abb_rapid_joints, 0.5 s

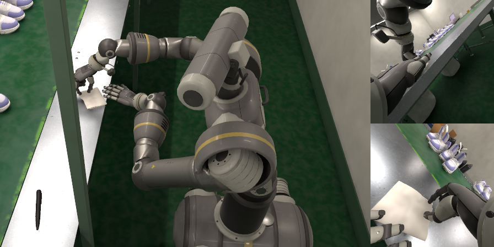R joints 47 58 -24 96 64 -57 -5, 658 -354 819, 2 2 -100, 93 36 3, 10, tips 12 23 105, 18 56 106, 5 36 58, -8 34 51, -18 33 47. L joints 67 -16 -91 80 -14 -66 77, 508 -334 791, 32 -28 -90, -79 44 -42, 25, tips 47 -87 62, 23 -120 81, 3 -129 86, -15 -122 82, -33 -103 71. Torso joints 169. Camera 360 800 1910, -6 -69 -73, -99 -2 11
T_ROB_R: MoveAbsJ [46.9,58.1,-23.9,95.8,64.4,-56.6,-4.6], vmax, fine, tool0;
T_ROB_R: g_MoveTo 10.1;
T_ROB_R: Set_thumb [12.4,23.4,104.7];
T_ROB_R: Set_index [17.6,55.8,105.7];
T_ROB_R: Set_middle [5.3,36.5,57.6];
T_ROB_R: Set_ring [-8.0,34.2,51.2];
T_ROB_R: Set_little [-18.0,32.9,46.8];
T_ROB_L: MoveAbsJ [66.8,-15.6,-90.6,79.7,-14.1,-66.2,76.8], vmax, fine, tool0;
T_ROB_L: g_MoveTo 24.7;
T_ROB_L: Set_thumb [46.9,-87.3,62.4];
T_ROB_L: Set_index [22.5,-120.3,81.0];
T_ROB_L: Set_middle [3.2,-128.8,85.8];
T_ROB_L: Set_ring [-15.2,-121.7,81.7];
T_ROB_L: Set_little [-33.4,-103.2,71.5];
Set_torso [168.7];

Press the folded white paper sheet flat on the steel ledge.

T_ROB_R: MoveAbsJ [46.8,58.1,-24.0,95.7,64.4,-56.5,-4.7], vmax, fine, tool0;
T_ROB_R: g_MoveTo 2.8;
T_ROB_R: Set_thumb [12.4,28.4,104.7];
T_ROB_R: Set_index [17.7,50.8,105.7];
T_ROB_R: Set_ring [-8.1,34.3,51.0];
T_ROB_R: Set_little [-17.6,32.9,47.7];
T_ROB_L: MoveAbsJ [66.9,-15.6,-90.6,79.7,-14.1,-66.2,76.8], vmax, fine, tool0;
T_ROB_L: g_MoveTo 25.1;
T_ROB_L: Set_thumb [46.6,-86.8,62.4];
T_ROB_L: Set_index [22.6,-120.3,80.9];
T_ROB_L: Set_middle [3.2,-128.1,86.3];
T_ROB_L: Set_ring [-15.0,-121.2,82.3];
T_ROB_L: Set_little [-33.1,-102.4,72.2];
